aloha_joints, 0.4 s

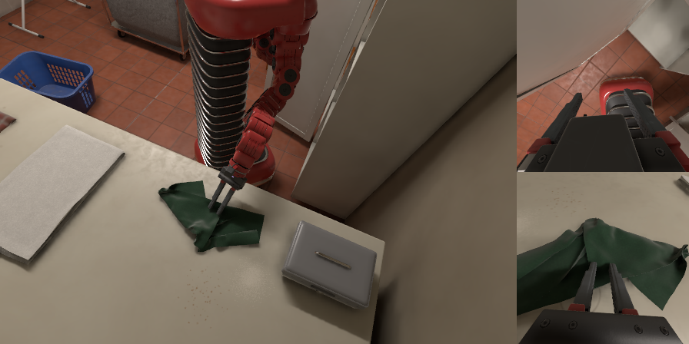R joints 103 17 24 21 16 -32 -155, -348 -675 919, -61 -39 -69, -54 84 0, 24. L joints -6 5 -33 36 -88 -39 -50, 407 169 697, 0 0 -100, 0 -100 0, 80. Torso joints 564. Camera -451 -1032 1750, 29 45 -84, 92 -38 12
[-0.111, 0.079, -0.579, 0.628, -1.529, -0.680, -0.871, 1.00, 1.805, 0.295, 0.413, 0.367, 0.282, -0.558, -2.703, 0.30, 0.564]

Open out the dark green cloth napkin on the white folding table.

[-0.113, 0.079, -0.579, 0.628, -1.529, -0.680, -0.870, 1.00, 1.804, 0.290, 0.413, 0.365, 0.282, -0.552, -2.697, 0.30, 0.564]
